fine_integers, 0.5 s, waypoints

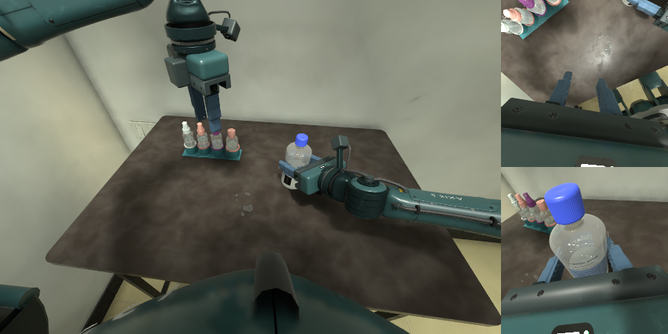R 506 -77 77, 79 51 -35, 54 -84 0, 63. L 434 119 239, 0 -1 -100, -71 -71 0, 42. Base. Head 5 45. Camera 110 7 441, 70 6 -71, 9 -100 0
50593,-7669,7698,-22480,-6604,-15699,6307,43381,11866,23886,28975,-12024,58,4209,0,0,0,877,7857

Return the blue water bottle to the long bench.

50601,-7660,7704,-22458,-6574,-15710,5334,41518,16342,23852,31325,-2037,56,4209,-1,0,0,875,7854
